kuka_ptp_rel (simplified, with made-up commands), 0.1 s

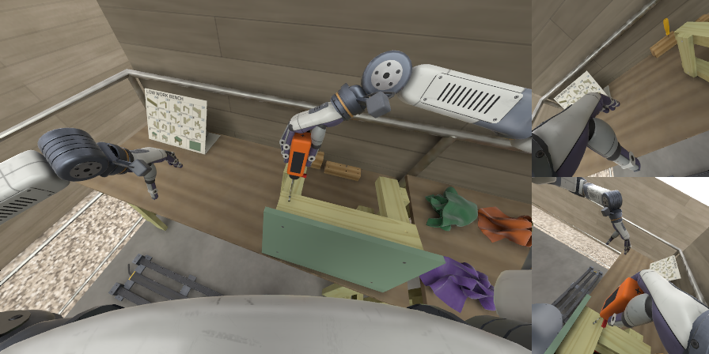R joints 100 52 -90 114 122 -57 -14, 430 -77 450, -22 14 -97, 27 96 8, 37, tips 13 18 128, 22 70 128, 2 70 130, -10 43 56, -22 41 51. L joints 29 79 -29 133 63 -67 37, 444 291 348, 0 0 -100, -97 26 0, 96, tips 15 13 123, 21 -106 124, 4 -106 126, -12 -107 121, -28 -105 102. Torso joints 820. Base. Head 0 52. Camera 125 0 765, 62 0 -79, 0 -100 0

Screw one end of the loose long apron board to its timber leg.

R: PTP_REL {A1 -0.13, A2 -0.20, A3 -0.07, A4 -0.09, A5 -0.16, A6 0.16, A7 0.04}
R: GRIP(22.1)
